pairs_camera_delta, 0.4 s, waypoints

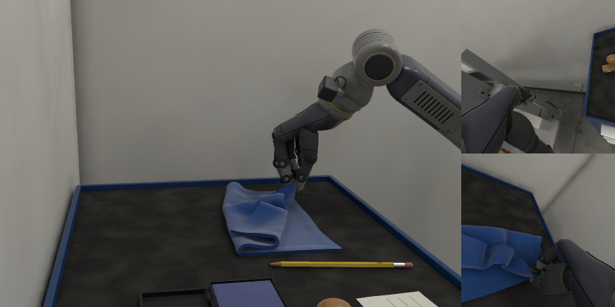R 101 48 955, -2 97 24, -84 -15 52, 0, tips 15 39 125, 23 50 126, 6 51 126, -13 47 122, -28 49 110. L 371 1 390, -1 97 23, 57 -19 80, 96, tips 15 12 123, 21 -106 124, 4 -106 125, -13 -107 122, -28 -104 102. Camera 301, 1 -97 -23

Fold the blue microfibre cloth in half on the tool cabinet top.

R: position x=-9 y=-21 z=-2 rotation rx=+2.6 ry=-4.7 rz=+3.6 thumb thumb_x=+7 thumb_y=+45 thumb_z=-29 index index_x=-5 index_y=-26 index_z=-14 middle middle_x=-1 middle_y=-16 middle_z=-8 ring ring_x=+0 ring_y=+0 ring_z=+0 little little_x=+0 little_y=+0 little_z=+0 | L: position x=+0 y=+0 z=+0 rotation rx=+0.0 ry=+0.0 rz=+0.1
